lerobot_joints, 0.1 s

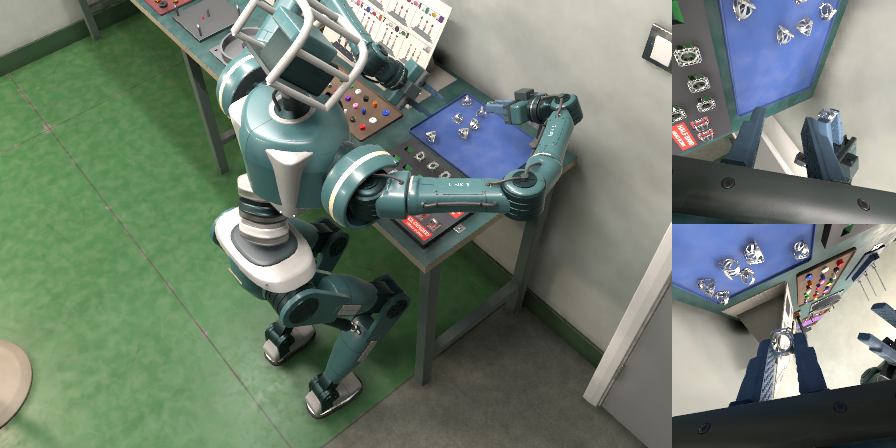R joints 96 49 -101 77 -22 70 109, 520 -148 162, -11 88 -46, -98 -1 21, 20. L joints 119 21 -101 127 -113 60 15, 396 -53 180, 56 -42 -72, 76 -8 64, 36. Torso joints 265. Base. Camera -522 -972 1343, 34 52 -78, 79 -61 -7
{"right_j1.pos": 96.2, "right_j2.pos": 49.0, "right_j3.pos": -100.6, "right_j4.pos": 76.7, "right_j5.pos": -22.2, "right_j6.pos": 70.1, "right_j7.pos": 108.6, "right_grip.pos": 18, "left_j1.pos": 119.3, "left_j2.pos": 21.3, "left_j3.pos": -101.0, "left_j4.pos": 126.7, "left_j5.pos": -113.1, "left_j6.pos": 60.3, "left_j7.pos": 14.6, "left_grip.pos": 33, "t1.pos": 265.4, "forward.pos": 0.0, "left.pos": 0.0, "turn_left.pos": 0.0}

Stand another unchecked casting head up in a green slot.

{"right_j1.pos": 90.7, "right_j2.pos": 51.0, "right_j3.pos": -97.2, "right_j4.pos": 80.1, "right_j5.pos": -9.6, "right_j6.pos": 70.0, "right_j7.pos": 113.7, "right_grip.pos": 14, "left_j1.pos": 111.2, "left_j2.pos": 29.7, "left_j3.pos": -101.4, "left_j4.pos": 127.7, "left_j5.pos": -135.3, "left_j6.pos": 49.7, "left_j7.pos": 16.6, "left_grip.pos": 33, "t1.pos": 265.3, "forward.pos": -0.2, "left.pos": -0.2, "turn_left.pos": 0.0}
